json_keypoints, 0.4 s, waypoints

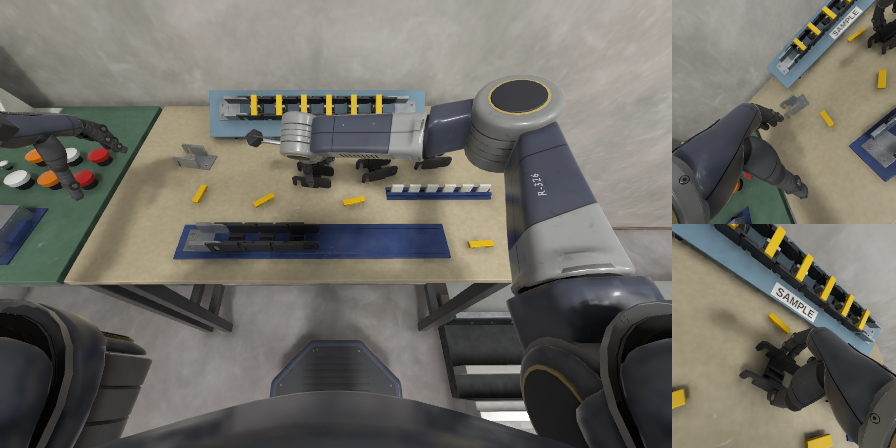R 570 61 880, 0 0 -100, 99 -15 0, 53, tips 15 13 124, 24 80 125, 6 80 126, -10 40 65, -21 39 59. L 434 439 1031, 0 0 -100, -98 18 0, 96, tips 15 12 123, 21 -106 124, 4 -106 125, -13 -107 122, -28 -104 102. Base. Head 0 58. Camera 102 2 1375, 53 0 -85, 0 -100 0
{"right": {"points": [569.2, 60.9, 1000.3, 533.8, 66.7, 880.1, 605.6, 55.7, 880.4], "thumb": [15.0, 12.5, 124.5], "index": [24.0, 80.2, 125.4], "middle": [6.3, 80.1, 125.6], "ring": [-9.6, 40.1, 65.2], "little": [-21.5, 39.4, 58.7]}, "left": {"points": [434.1, 438.8, 1151.1, 377.0, 449.4, 1031.1, 491.2, 428.8, 1031.1], "thumb": [15.1, 12.0, 123.1], "index": [21.1, -105.7, 124.2], "middle": [4.0, -106.2, 125.3], "ring": [-12.5, -106.9, 121.5], "little": [-28.1, -104.4, 102.2]}, "base": [0.0, 0.0, 0.000], "head": [0.002, 1.013]}

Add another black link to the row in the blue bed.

{"right": {"points": [562.4, 59.1, 1034.0, 534.1, 63.3, 914.2, 589.3, 55.4, 913.8], "thumb": [16.1, 34.6, 120.3], "index": [22.8, 68.1, 123.5], "middle": [6.4, 69.1, 122.5], "ring": [-9.6, 40.1, 60.9], "little": [-20.3, 40.4, 55.0]}, "left": {"points": [434.3, 438.6, 1151.1, 377.2, 449.2, 1031.1, 491.4, 428.6, 1031.1]}, "base": [-0.1, 0.0, -0.001], "head": [-0.001, 1.010]}
